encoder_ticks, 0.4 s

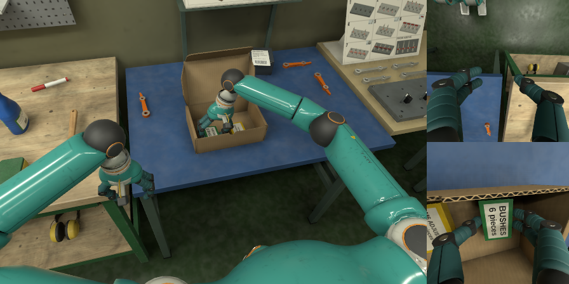R joints 109 28 -65 53 92 -84 -44, 626 23 878, -1 25 -97, -3 97 25, 51, tips 0 -36 145, 12 32 146, -12 32 146. L joints 97 98 -49 129 110 -96 -32, 381 293 992, 5 1 -100, 2 100 1, 56, tips 0 37 145, 12 -36 146, -12 -35 146. Torso joints 399. Base. Camera 23 181 1608, 60 -17 -78, -23 -97 3
3286,2371,1306,2657,3098,1091,1542,51,0,-36,145,12,32,146,-12,32,146,3148,3168,1495,3518,3300,956,1679,56,0,37,145,12,-36,146,-12,-35,146,399,0,0,2048

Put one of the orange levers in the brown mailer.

3287,2371,1307,2657,3098,1090,1543,56,0,-37,145,12,36,146,-12,36,146,3148,3168,1495,3518,3300,956,1679,55,0,37,145,12,-36,146,-12,-36,147,399,0,0,2048
